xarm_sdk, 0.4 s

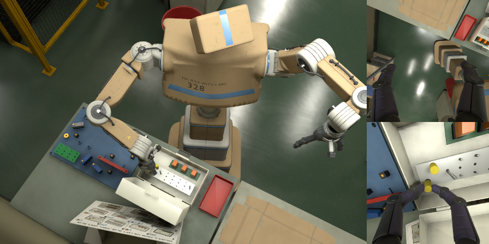R 367 -258 91, 0 0 -100, 64 77 0, 10, tips 0 -13 146, 0 13 147. L 378 374 517, 0 0 -100, 0 -100 0, 126, tips 0 75 146, 0 -74 147. Base. Camera 882 -37 1718, -43 -5 -90, -8 100 -1
right.set_servo_cartesian([366.6, -257.9, 91.4, 179.9, 0.1, 140.0])
right.set_gripper_position(67)
right.move_thumb(0.0, -13.4, 146.0)
right.move_index(0.0, 13.1, 146.7)
left.set_servo_cartesian([378.2, 373.6, 517.1, 180.0, 0.1, 0.0])
left.set_gripper_position(850)
left.move_thumb(0.0, 74.5, 146.0)
left.move_index(0.0, -74.1, 146.5)
base.move(0.0, 0.0, 0.0)

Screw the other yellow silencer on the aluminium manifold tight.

right.set_servo_cartesian([366.3, -257.3, 97.5, 180.0, 0.0, 170.4])
right.set_gripper_position(166)
right.move_thumb(0.0, -22.5, 145.4)
right.move_index(0.0, 21.7, 146.0)
left.set_servo_cartesian([378.1, 373.8, 517.0, 179.9, 0.0, 0.0])
